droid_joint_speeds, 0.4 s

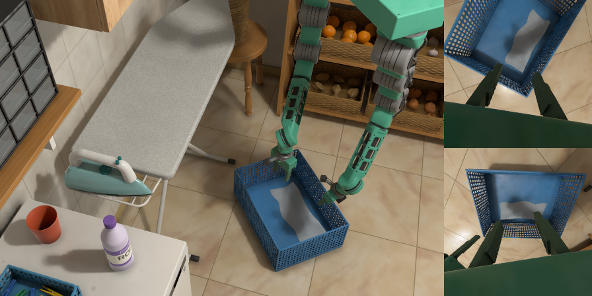R joints -51 -2 -4 71 22 -78 -124, 220 32 446, 0 0 -100, 29 -96 0, 60. L joints 31 -28 -8 71 47 -53 -115, 65 167 354, 12 -38 -92, -96 -29 0, 60. Torso joints 221. Base. Camera 978 1213 2218, -25 -61 -76, -93 38 0

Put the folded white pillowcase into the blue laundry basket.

[0.02, -0.03, 0.00, 0.02, 0.00, -0.01, -0.01, 0.42, -0.22, 0.00, 0.00, -0.01, 0.06, 0.09, 0.11, 0.42, 0.000, 0.017, -0.105, -0.141]
